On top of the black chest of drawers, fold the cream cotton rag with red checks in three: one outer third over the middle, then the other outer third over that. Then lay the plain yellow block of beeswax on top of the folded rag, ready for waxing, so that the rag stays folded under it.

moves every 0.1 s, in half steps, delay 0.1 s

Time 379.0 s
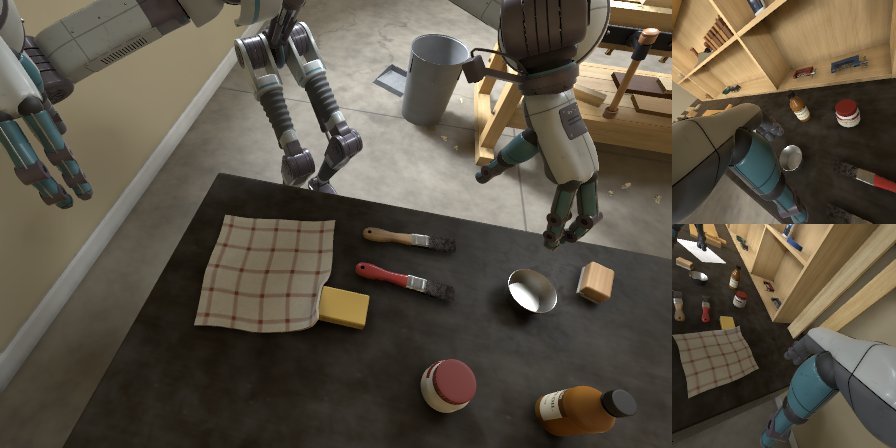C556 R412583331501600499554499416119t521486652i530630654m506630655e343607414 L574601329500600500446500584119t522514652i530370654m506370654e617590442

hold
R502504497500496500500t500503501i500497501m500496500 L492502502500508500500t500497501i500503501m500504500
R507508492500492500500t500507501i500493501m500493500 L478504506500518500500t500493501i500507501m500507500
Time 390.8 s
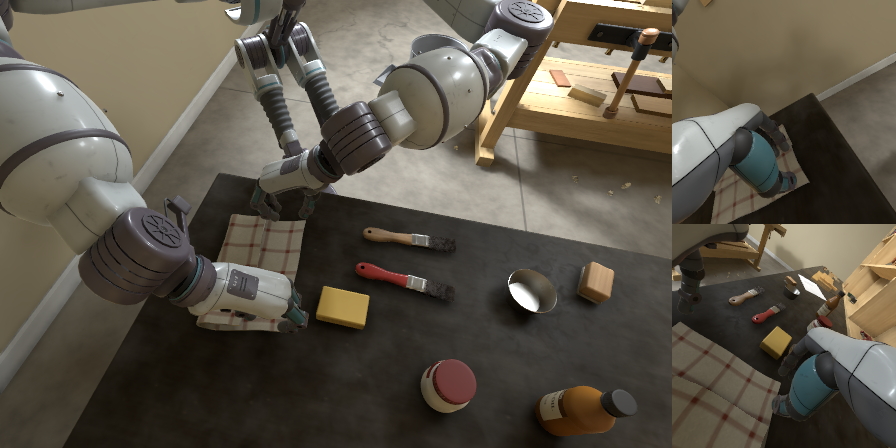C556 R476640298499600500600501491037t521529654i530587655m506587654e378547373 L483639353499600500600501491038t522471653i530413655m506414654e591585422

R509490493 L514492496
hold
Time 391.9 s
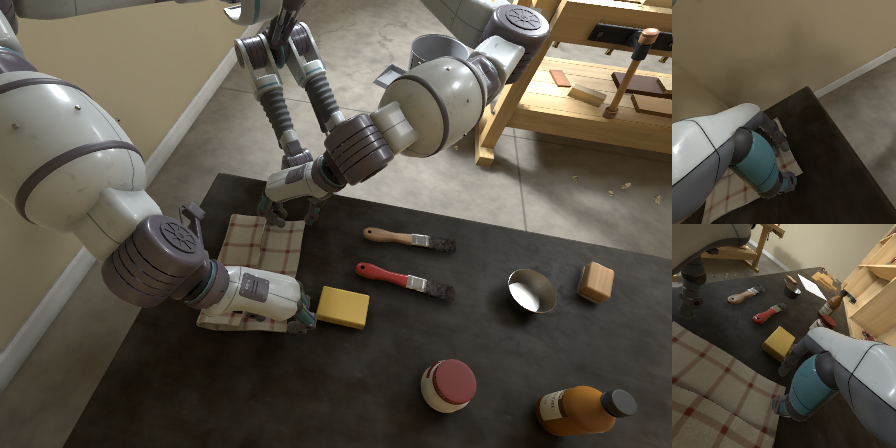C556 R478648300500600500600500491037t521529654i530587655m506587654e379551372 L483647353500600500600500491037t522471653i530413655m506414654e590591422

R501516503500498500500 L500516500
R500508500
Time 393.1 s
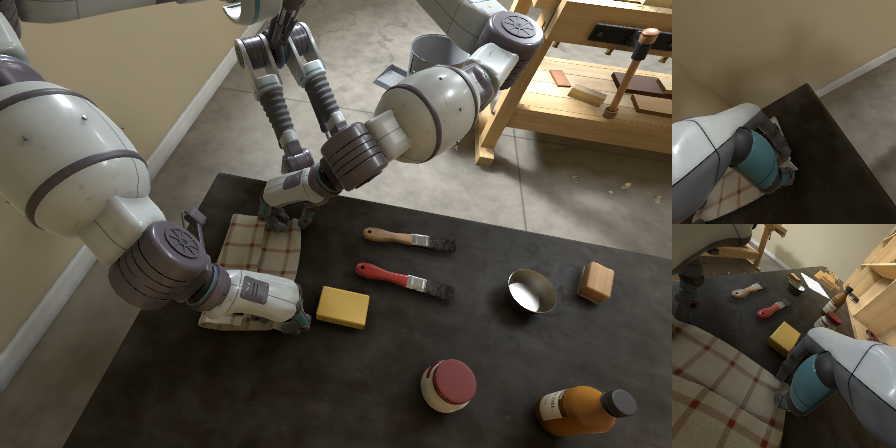C556 R477651301500600500600500492014t521540653i530572654m506576655e379552372 L482650353499600500600501492017t521462653i530425655m506424654e590592422

Rt500505500i500495500m500495500 L500506500t500496500i500505500m500505500
R498504499i500494500m500495500 Lt500496500i500507499m500505500
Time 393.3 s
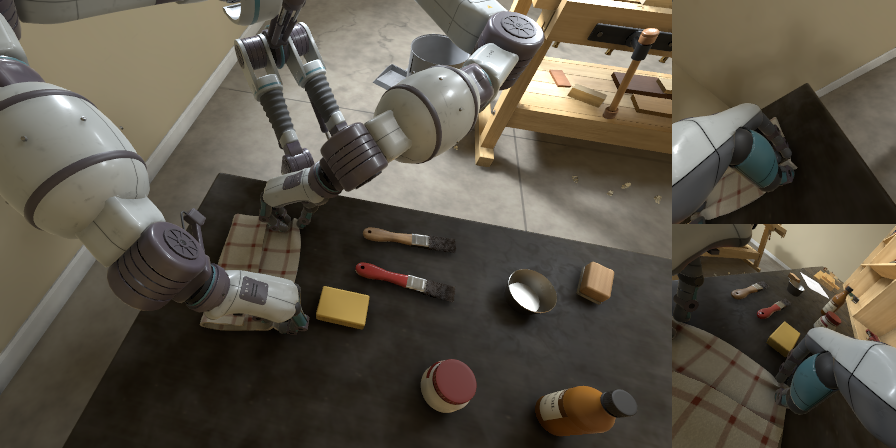C556 R477651301500600500600500492009t521542653i530570655m506573655e379552372 L482650353499600500600501492012t521459653i530429655m506427655e590592422

Rt500505500i500494500m500495500 Lt500495500i500506500m500505500
Rt500506500i500494500m500494500 Lt500495500i500506500m500505500
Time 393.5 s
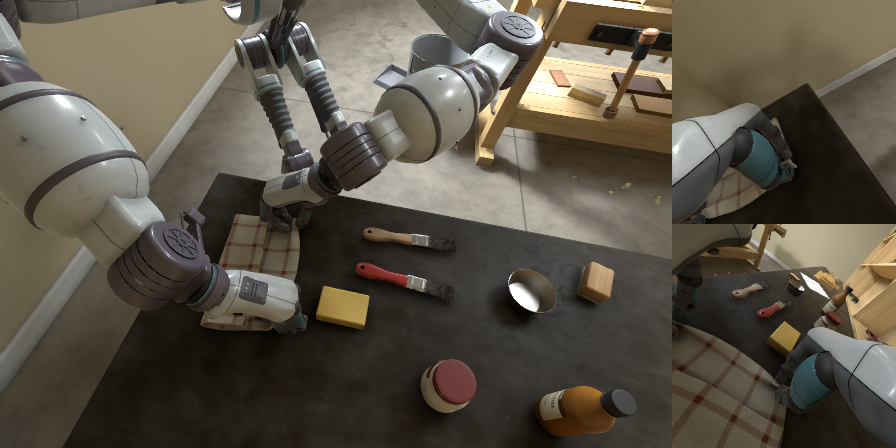C556 R477651301500600500600500492004t521544654i530567655m506570655e379552372 L482650353499600500600501492006t521457653i530432655m506430654e589592422

Rt500507500i500494499m500494500 Lt500495500i500506499m500505500
Rt500502499m500494499 Lt500494500m500505500
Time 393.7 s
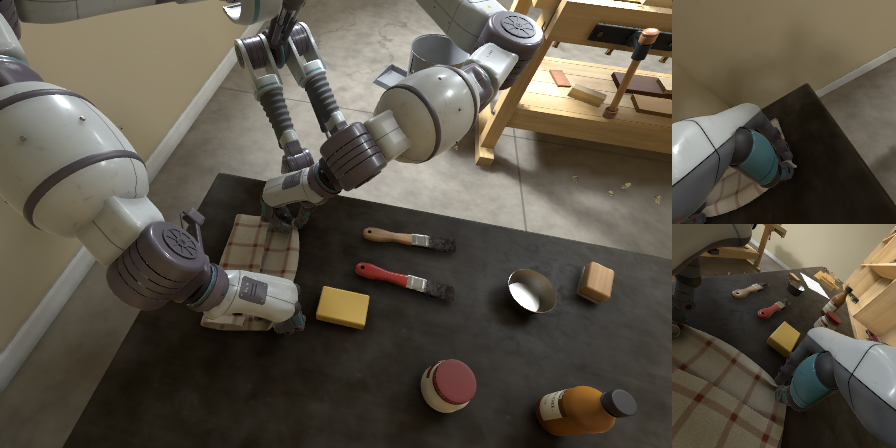C556 R477651301500600500600500492001t521544654i530565656m506566655e379552372 L482650353499600500600501492003t521456654i530434656m506433655e589592422

Rt501511497i499492497m500497498 Lt500497499i500503499m500505500
Rt503526491i498483493m501493496 Lt500496499m500503500
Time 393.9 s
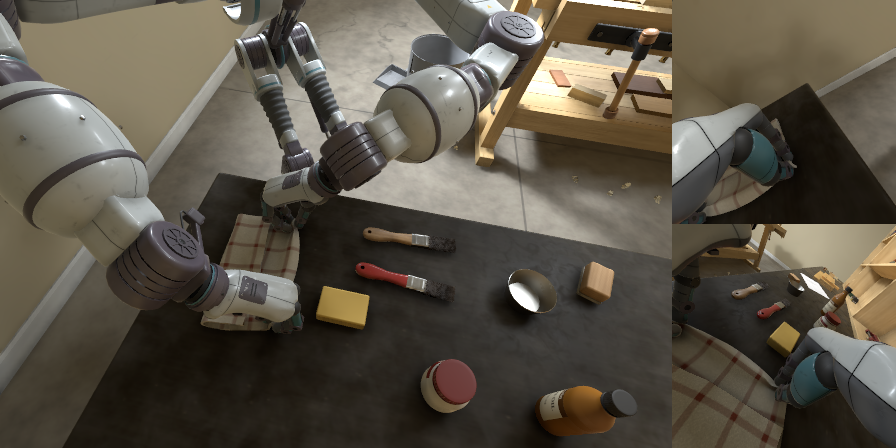C556 R477650301500600500600500492000t521544654i531564655m506564655e379552372 L482650353499600500600501492001t521456655i530435655m506435655e589592422

Rt505540483i498474488m501489494 Lt502481494i499512496m500505497
Rt506543480i498471486m501488493 Lt504467488i499521491m500509495
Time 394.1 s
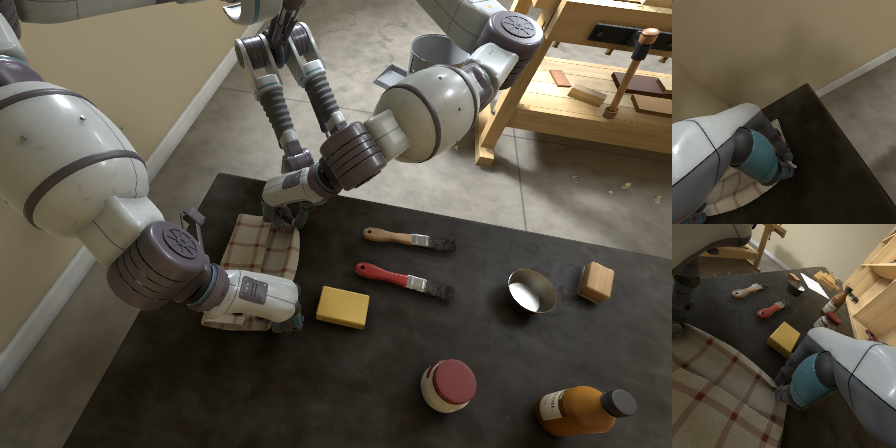C556 R477651301500600500600500492000t521546654i530564655m506563654e379552372 L481650353499600500600500492001t521456654i530435655m506436655e589592422

Rm501488494 Lt505458480i498528486m501512492
Lm501512493
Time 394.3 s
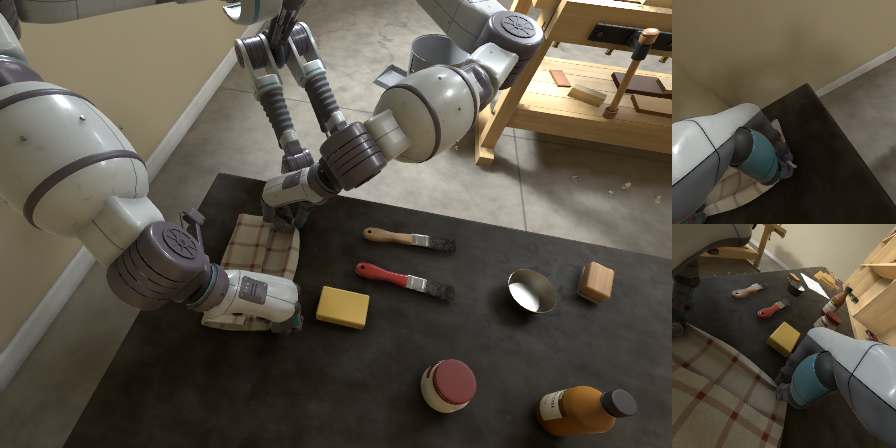C556 R477651301500600500600500492000t521546654i530564655m505561653e379552372 L482650353500600500600500492000t519454654i526435655m506436654e589592422

Lt507459481
R498504499 L500504500
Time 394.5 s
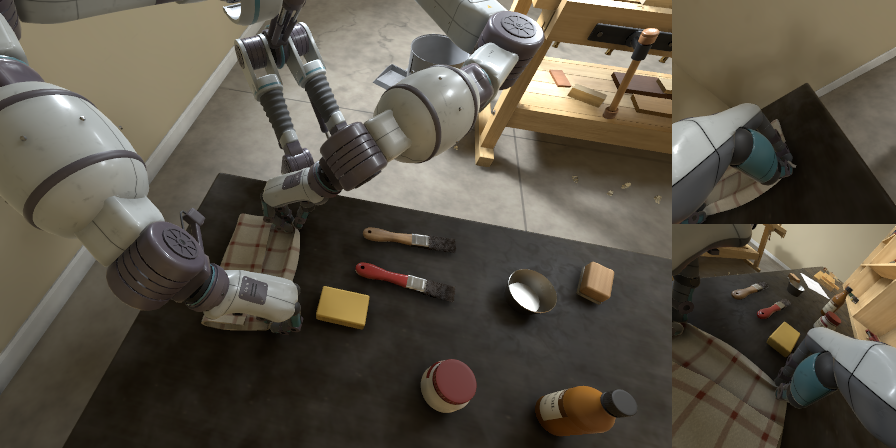C556 R477651301500600500600500492000t521546654i530564655m505561653e379552372 L482650353500600500600500492000t520453654i530437655m506436654e589592422

R496490500499500497500 L496490500499500497500
R488474500499500495500 L490474501499500495500
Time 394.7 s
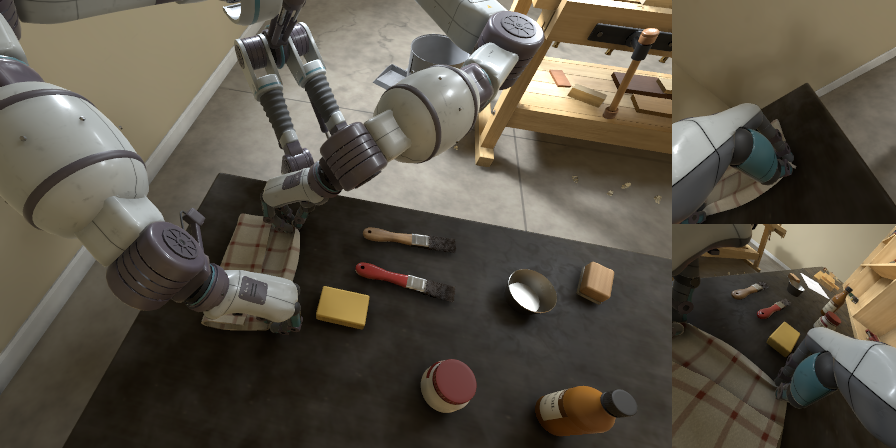C556 R476650301500600500600500492000t521546654i530564655m505561653e378552373 L482650353500600500600500492000t520453654i531437655m506436654e589591422

R478458501499500490500 L480460502500500488500
R470452503499500486500 L470452503500500484500i497526487e467442478
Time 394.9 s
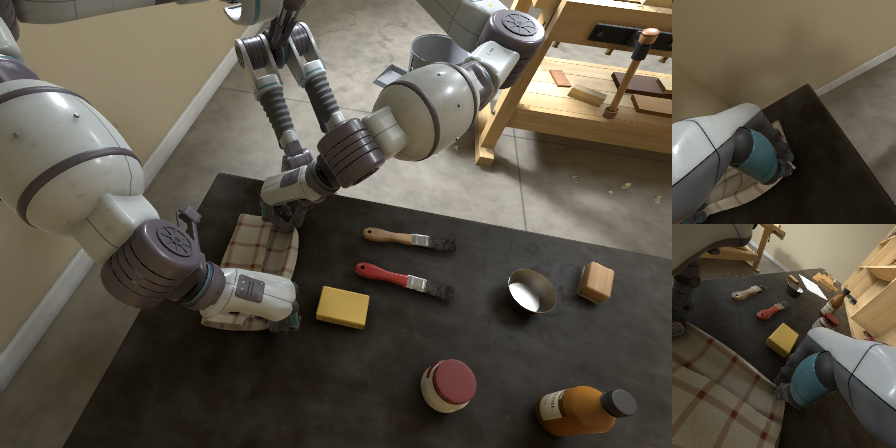C556 R475647301502600500600498492000t521546654i530564655m505561653e374553375 L480646353502600499600498492000t520453654i531437655m506436654e587587420

R459458504498500480500 L459458504498500480500e452432472
R447470504499500478500 L449468505499500478500e439436469
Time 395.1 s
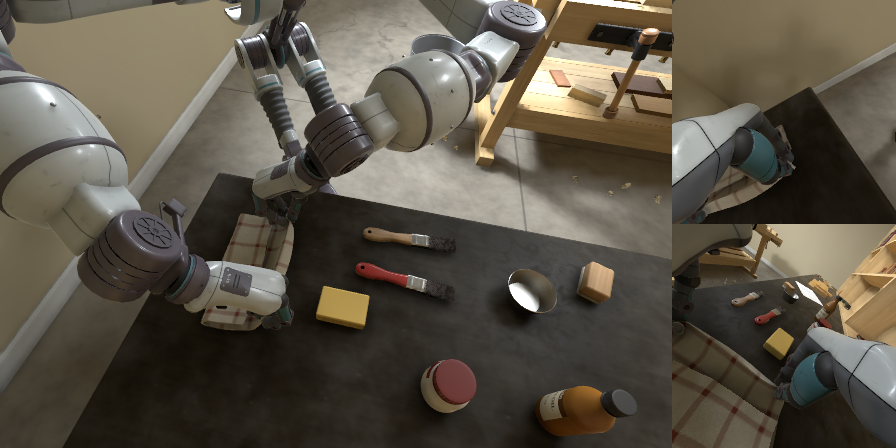C556 R472642301508600499599492492000t521546654i530564655m505561653e367556379 L477641354509600499599491492000t520453654i531437655m506436654e582580417

R440488504500500477500 L441486505499500478500e429450470
R438504503499500478500 L440502504498500480500
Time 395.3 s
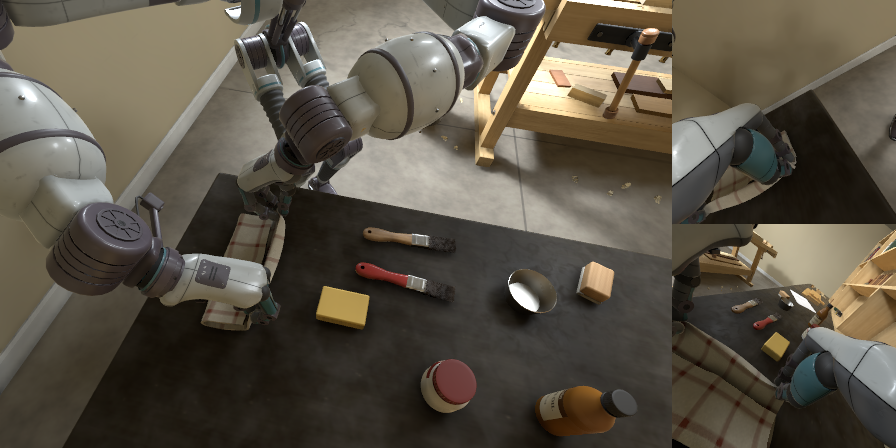C556 R466639302517599498598483492000t521546654i530564655m505561653e361562384 L472638354517599499598483492000t520453653i531437655m506436654e575575414

R444520504499500481500 L444518504498500483500e432496478
R451530504501500487500 L450528506498500487500e441526482
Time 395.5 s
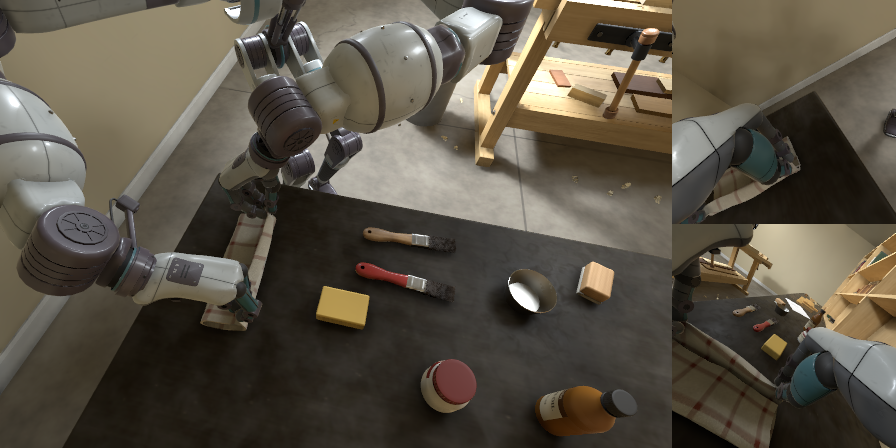C556 R460640302524597497597476492000t521546654i530564655m505561653e356566389 L466639355524597498597476492000t520453653i531438655m506436654e568574412

R465530500500500493500 L463528504498500492500e459526487
R477526500499500497500 L476524502
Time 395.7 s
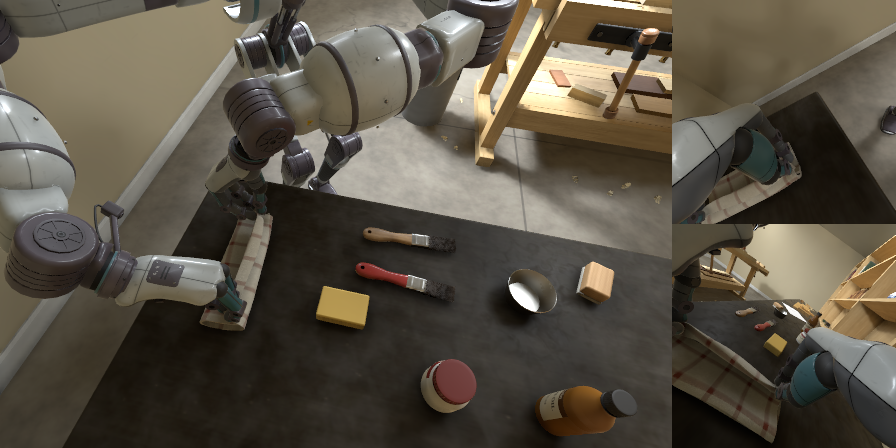C556 R455643302528596497595471492000t521546654i530564655m505561653e354570391 L461642355528596498596472492000t520453653i531438655m506436654e563577410

R488512500501500498500 L487512502
L496504502500502500500
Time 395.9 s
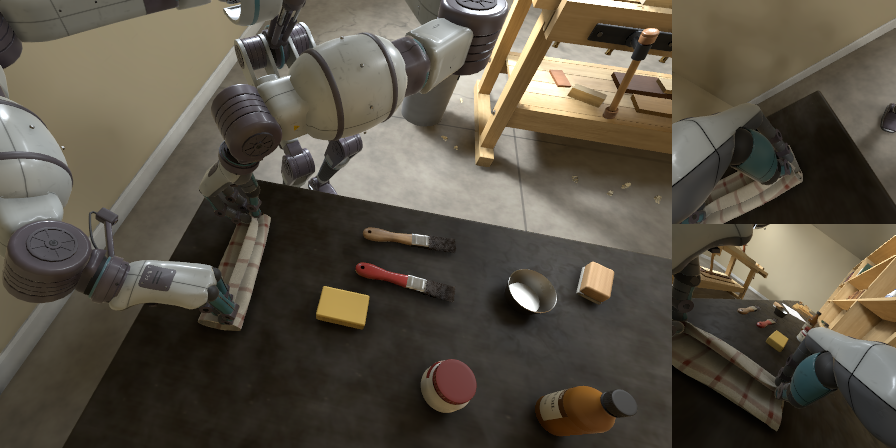C556 R453645302529596497595470492000t521546654i530564655m505561653e353571391 L459644355529596498595471492000t519453653i531438655m506436654e561578410

hold
L501500498500500500500
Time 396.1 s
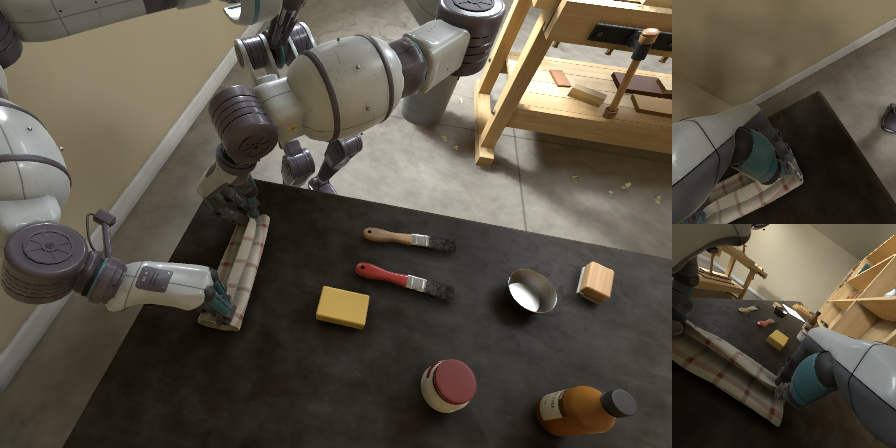C556 R453645302530595498595470492000t521546654i530564655m505561653e354570391 L458644355529596497595470491000t519453653i531438655m506436654e561578410

R500500500 L501500498
hold
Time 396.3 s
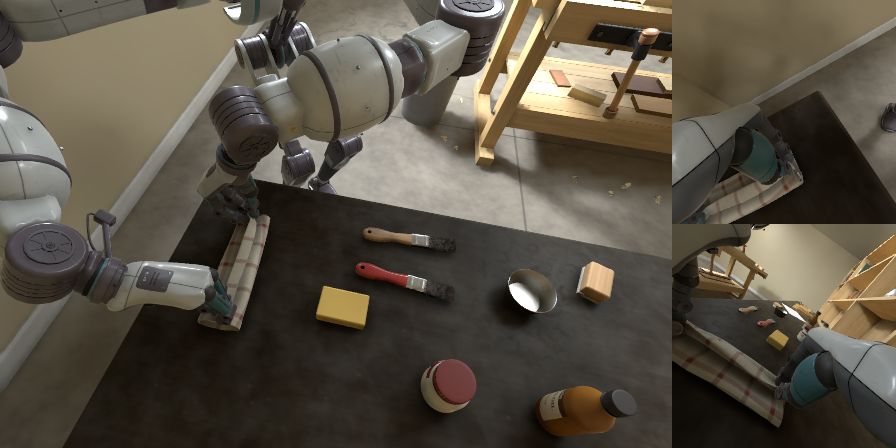C556 R453645302530596498595470492000t521546654i530564655m505561653e354570391 L458644355529596497595470492000t519453653i531438655m506436654e561578410

hold
hold
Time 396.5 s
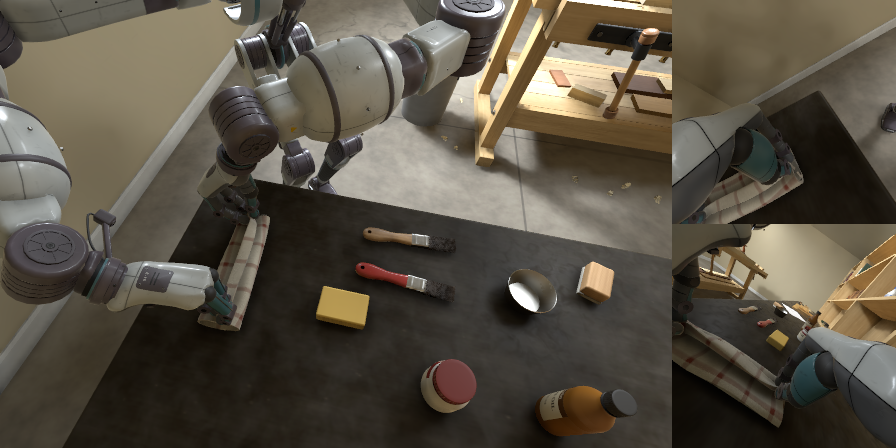C556 R453645303530596498595470492000t521546654i530564655m505561653e354570391 L459644355529596497595470492000t519453653i531438655m506436654e561578410

hold
R500502500
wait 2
